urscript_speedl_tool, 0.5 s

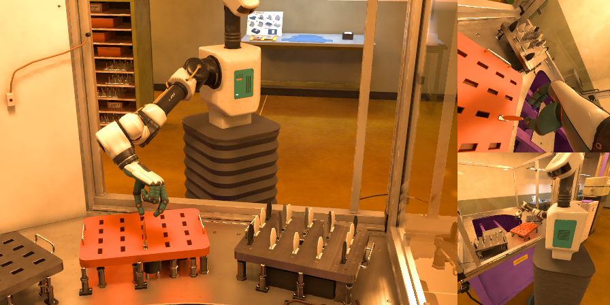R -217 673 1352, -3 95 -30, 99 0 -12, 26, tips 15 26 125, 24 67 126, 7 68 125, -10 40 66, -21 39 59. Base. Camera 879, 0 35 94, 100 0 0

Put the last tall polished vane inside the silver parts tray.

speedl(in_tool([-0.005, -0.021, 0.003, -0.02, 0.00, -0.02]), a=5)
rq_move(185)
set_thumb([0.000, 0.000, 0.000])
set_index([0.000, 0.000, 0.000])
set_middle([0.000, 0.000, 0.000])
set_ring([0.000, 0.000, 0.000])
set_little([0.000, 0.000, 0.000])
set_base([0.000, 0.000, 0.000])
